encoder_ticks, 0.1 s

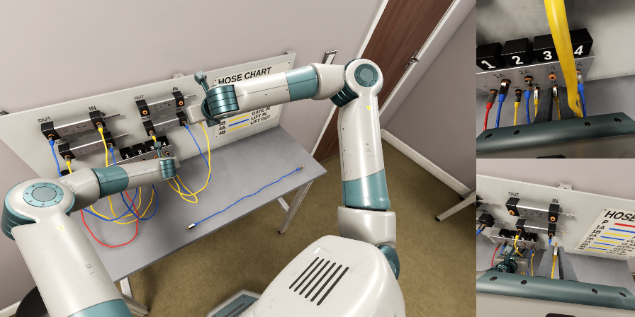R joints 129 28 -108 109 -102 74 -95, 688 -98 374, 71 -1 -71, -2 -100 0, 14. L joints 107 16 -126 96 -128 55 -79, 785 67 89, 69 0 -72, -1 -100 0, 14. Torso joints 681. Base. Camera 112 124 868, 53 -38 -75, -52 -85 6
3519,2361,825,3291,884,2885,967,14,3261,2230,616,3139,594,2671,1146,14,681,0,0,2048

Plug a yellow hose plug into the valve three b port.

3517,2361,824,3289,884,2884,965,0,3254,2231,616,3128,576,2662,1147,0,681,0,0,2048
